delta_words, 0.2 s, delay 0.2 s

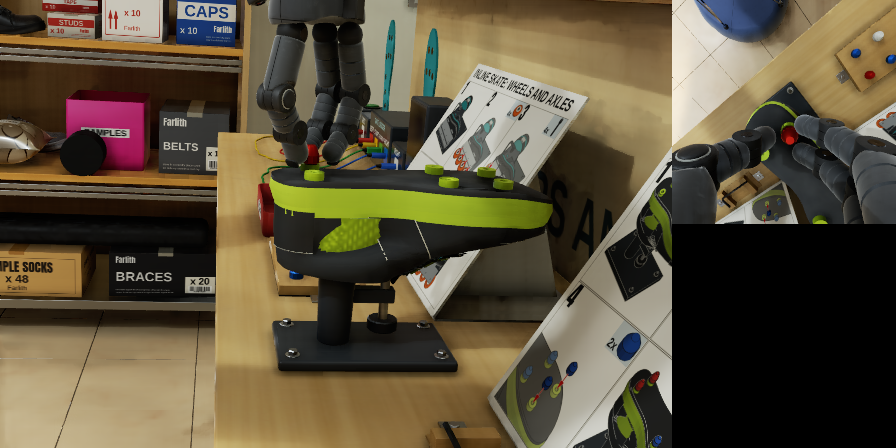R -17 145 847, 0 100 -1, 57 1 82, 17, tips 0 -20 177, 15 20 178, -15 20 179. Base. Camera 359, 2 26 97, 100 -7 0

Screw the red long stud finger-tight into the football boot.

R down 1 away 2 ccw 17 close 1t500500500i500499500m500499500 B500500500
